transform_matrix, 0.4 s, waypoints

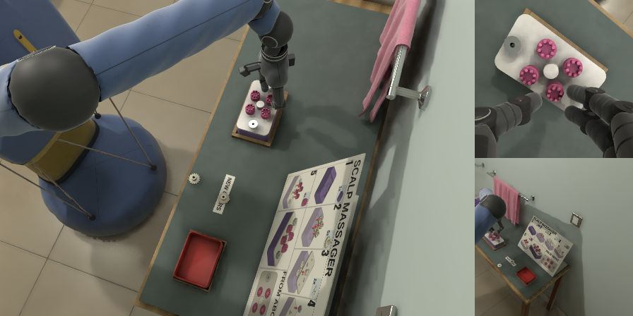R 692 295 110, 0 0 -100, -66 75 0, 30, tips 0 -27 177, 15 25 178, -15 25 178. Camera 942 -239 1114, -23 30 -93, 87 48 -5
matrix: -0.751 -0.660 0.004 0.692 -0.660 0.751 -0.002 0.295 -0.002 -0.004 -1.000 0.110; gripper: 0.030; thumb: 0.000 -0.027 0.177; index: 0.015 0.025 0.178; middle: -0.015 0.025 0.178

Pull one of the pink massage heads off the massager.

matrix: -0.757 -0.654 0.002 0.691 -0.654 0.757 -0.001 0.295 -0.001 -0.002 -1.000 0.083
